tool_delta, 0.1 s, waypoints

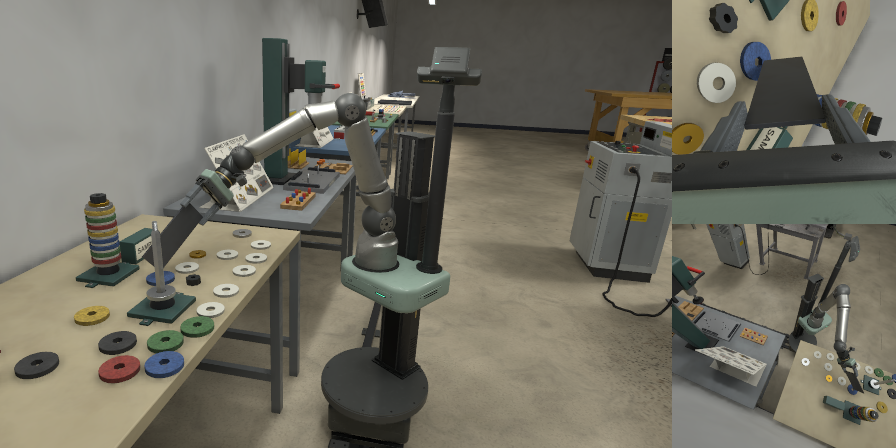R -398 427 1291, -53 62 -59, -40 -79 -47, 76. Base. Camera 601, 1 33 94, 100 -3 0

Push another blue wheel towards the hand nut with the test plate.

R504526503497499501490 B500500500
